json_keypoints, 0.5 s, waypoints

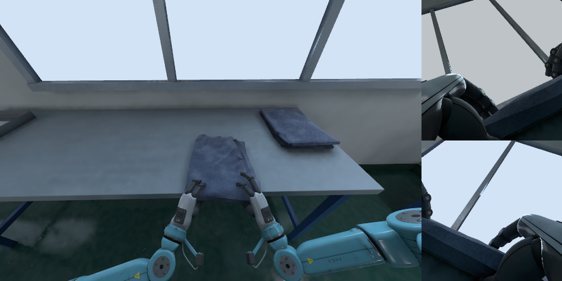R 464 -107 19, 80 43 -41, 45 0 89, 51, tips 15 22 125, 21 69 125, 4 107 125. L 461 31 21, 81 -42 -41, -45 0 -89, 33, tips 15 -20 125, 21 -68 126, 4 -69 126. Base. Head 0 40. Camera 188 0 489, 77 0 -64, 0 -100 0
{"right": {"points": [367.2, -159.2, 68.1, 447.6, -107.3, -12.5, 479.7, -107.0, 51.1], "thumb": [14.8, 21.6, 124.8], "index": [21.0, 69.1, 125.4], "middle": [4.0, 106.6, 125.2]}, "left": {"points": [363.4, 81.7, 70.2, 448.6, 30.9, -2.4, 472.6, 31.0, 45.3], "thumb": [14.9, -19.9, 125.0], "index": [20.7, -67.8, 125.8], "middle": [4.4, -68.7, 125.5]}, "base": [0.0, 0.0, 0.000], "head": [0.000, 0.699]}

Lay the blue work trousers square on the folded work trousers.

{"right": {"points": [366.7, -158.6, 66.6, 457.3, -106.4, 6.3, 469.3, -106.4, 30.3], "thumb": [18.0, 51.8, 115.5], "index": [20.0, 47.2, 119.1], "middle": [4.0, 91.4, 126.2]}, "left": {"points": [363.3, 80.7, 68.2, 456.0, 30.2, 10.4, 465.1, 30.4, 28.2], "thumb": [17.2, -45.5, 118.1], "index": [20.8, -48.4, 120.7], "middle": [4.4, -55.9, 122.3]}, "base": [0.7, 0.0, 0.000]}
